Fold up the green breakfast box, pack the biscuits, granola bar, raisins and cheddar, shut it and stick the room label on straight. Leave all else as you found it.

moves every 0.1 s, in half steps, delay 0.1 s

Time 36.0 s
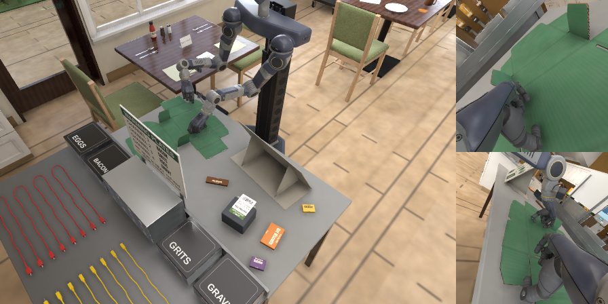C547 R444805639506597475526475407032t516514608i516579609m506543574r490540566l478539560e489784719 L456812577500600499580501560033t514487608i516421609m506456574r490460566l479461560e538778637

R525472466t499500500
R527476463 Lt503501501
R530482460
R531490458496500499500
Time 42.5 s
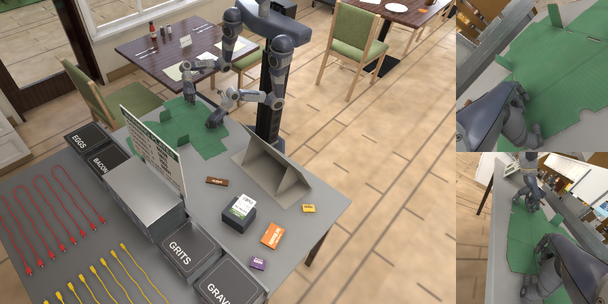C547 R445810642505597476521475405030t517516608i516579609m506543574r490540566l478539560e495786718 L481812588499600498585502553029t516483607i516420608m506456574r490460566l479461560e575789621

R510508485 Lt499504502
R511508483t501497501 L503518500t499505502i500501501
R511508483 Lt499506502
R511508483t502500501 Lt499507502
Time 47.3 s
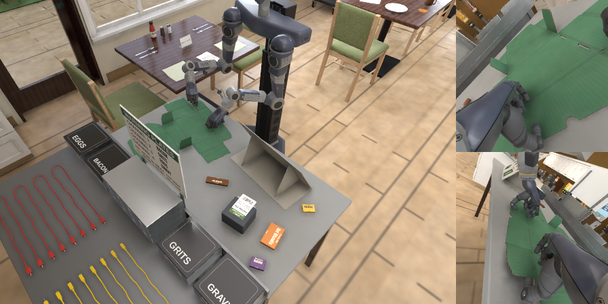C547 R450807636504597476520476405032t515514608i516579609m506543574r490540566l478539560e497787716 L482812588499600499585501553032t516486608i516421609m506456574r490460566l479461560e575789621

R516476477
R521472471
R526474462 L500520500
R528478456
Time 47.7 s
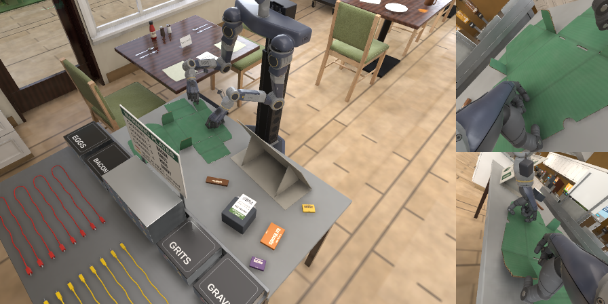C547 R452801632504597476520476405032t515514607i516579609m506543574r490540566l478539560e494786716 L482812588499600499585501553032t514486608i515421609m506456574r490460566l479461560e575789621

R530484450t502503500e478494498 Lt504503501
R526486454496500499500t499497501
R525496459493500499500t498496501 Lt504503501
R526506462488500498500 Lt505503501
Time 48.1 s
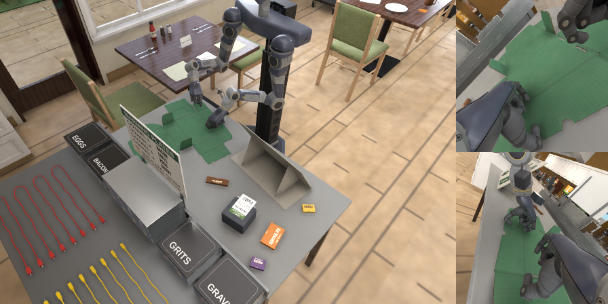C547 R459798622505597475520474406029t517517608i516579609m506543574r490540566l478539560e490785716 L482812587499600499585501553032t514486608i516421609m506456574r490460566l479461560e575789621

R522514466484500498500
R518522474481500495500
R515528481478500495500
R511532486478500495500 Lt506503501
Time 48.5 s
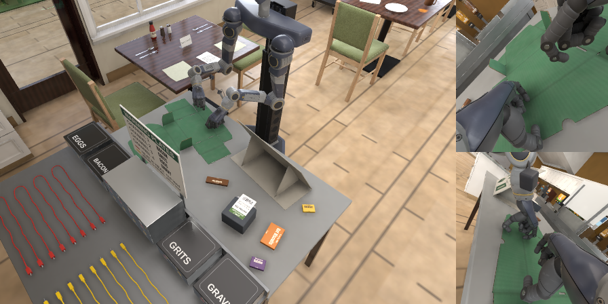C547 R464802615508592461519460410031t516515608i516579609m506543574r490540566l478539560e501788711 L482812587499600499585501553032t514486608i516421609m506456574r490460566l479461560e575789621

R507536491480500497500
R504530495487500497500
hold
R496492505504500501500t500499500 Lt506503501
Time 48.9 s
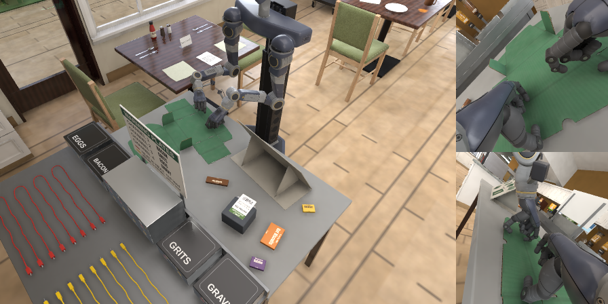C547 R465807613510587452518451415031t515515608i516579609m506543574r490540566l478539560e509789707 L482812587499600499585501553032t514486608i516421609m506456574r490460566l479461560e575789621

R489462514510500503500
R477432533516500502500 Lt507503501
R467416551523500503500e397480549
R447424560523500503500e386468550 Li499499501
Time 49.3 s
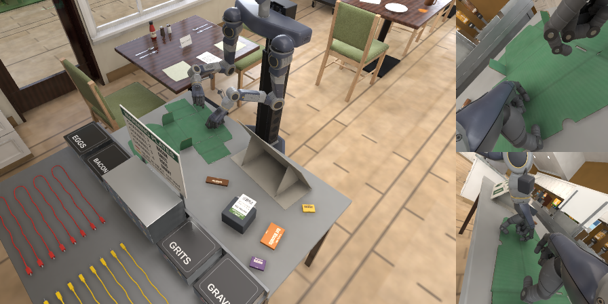C547 R461797618508592461519460410032t516514608i516579609m506543574r490540566l478539560e501788711 L482812587499600499585501553032t515486608i516421609m506456574r490460566l479461560e575789621

R422448563518500504500e395460542
R401474560513500503500e413458533 Lt507503501
R392494555510500500500e426458526
R387508548507500501500e438460517
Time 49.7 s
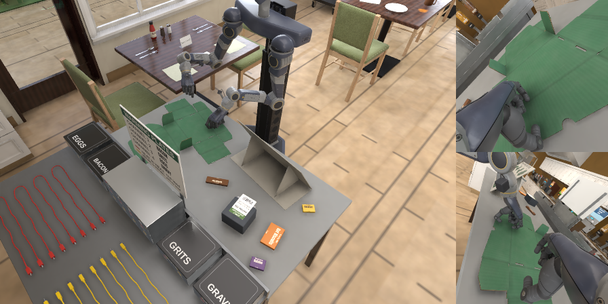C547 R443787632505596473519473406032t516514608i516579609m506543574r490540566l478539560e479780720 L482812587499600499585501552032t515486608i516421609m506456574r490460566l479461560e575789621

R387522546e446464510 Lt508503501
R395532542e455468505
R405540539e463472501 Li499499500
R430548534
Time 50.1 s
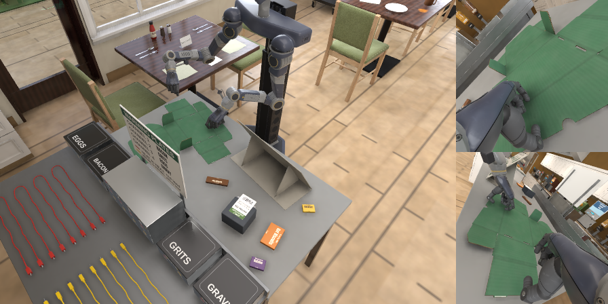C547 R417794643506597475520475405032t516514608i516579609m506543574r490540566l478539560e465771723 L482812587500600499585501552032t515486608i516421609m506456574r490460566l479461560e575789621

R459556526
R482544516 Lt508503501
R495520506
hold
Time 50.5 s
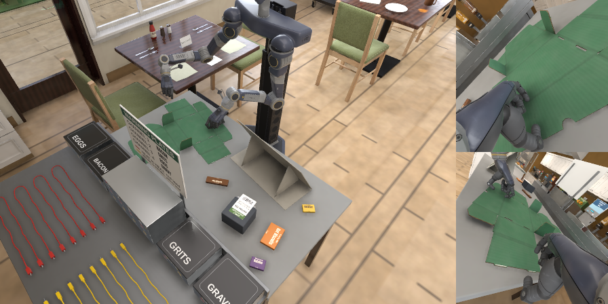C547 R411803647506597475520475405032t516514608i516579609m506543574r490540566l478539560e464770722 L482812587500600499585500553032t515486608i516421609m506456574r490460566l479461560e575789621

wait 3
R500500500
hold
R500500497
Li500500501
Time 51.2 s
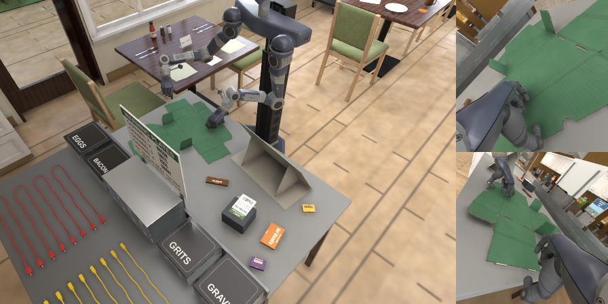C547 R411803647505597475519475405032t516514608i516579609m506543574r490540566l478539560e464770722 L482812587500600499585500553032t516486608i516421609m506456574r490460566l479461560e574789621

R500500500
hold
L498514503t508507506i499494509
L496492502t509512512i499483517
L489470494t505521515i499478515
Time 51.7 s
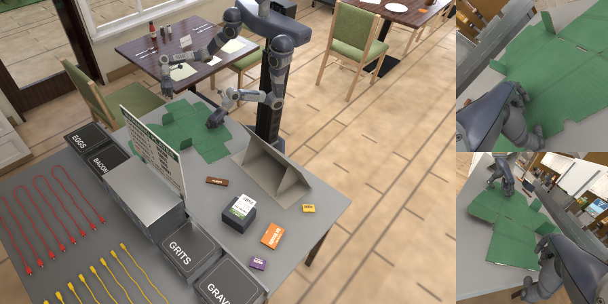C547 R411803647505597475519475405032t516514608i516579609m506543574r490540566l478539560e464770722 L482810588499600500585501553037t522492614i515422618m506456574r490460566l479461560e573789623

L468468469t499519510i501482509
L446468446501500498500t494510504i503491500e367470571
L436468439t493503500i501496499
L434478435t494500500i499495499
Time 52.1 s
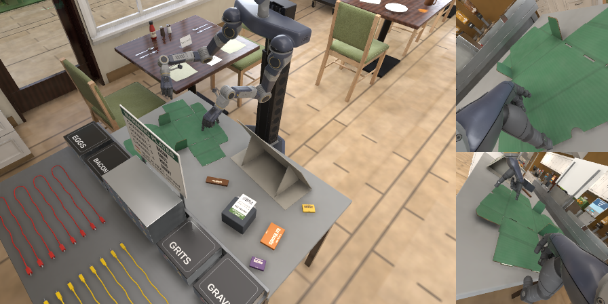C547 R410803647505597475519475405032t516514608i516579609m506543574r490540566l478539560e464770722 L471803578501600501585499552066t519509624i516401626m506456574r490460566l479461560e549783635

R512492504500498500500 L441502448499500502500
R518488512500496500500 L456526465
R526484518499494502500 L475536483
R531480522499492502500 L491534495i500499500
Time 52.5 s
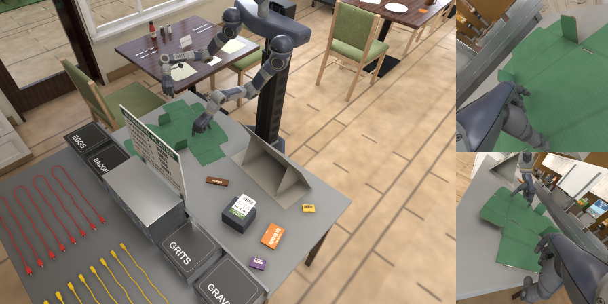C547 R412801648506597475521475406032t516514608i516579609m506543574r490540566l478539560e465771723 L462806570501600500585499552068t515510624i515397624m506456574r490460566l479461560e537779634

R541482520500492500500 L499522504
R550488511498494499500 L497512510
R553500501e534518509 L491512518500498500500
R549506493 L485512529500496500500
